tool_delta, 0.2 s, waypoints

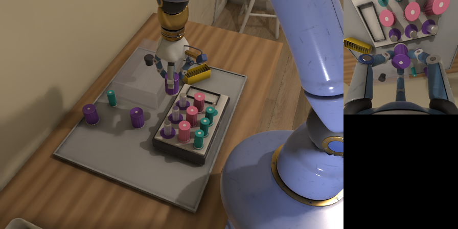R -3 597 630, -1 100 0, -91 -1 -41, 35, tips 0 -24 145, 21 13 146, -23 13 145. Base. Camera 780, -1 77 64, 100 1 0

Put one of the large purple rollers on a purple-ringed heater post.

R511473501501501502485t500518492i475485486m525486486 B500500500
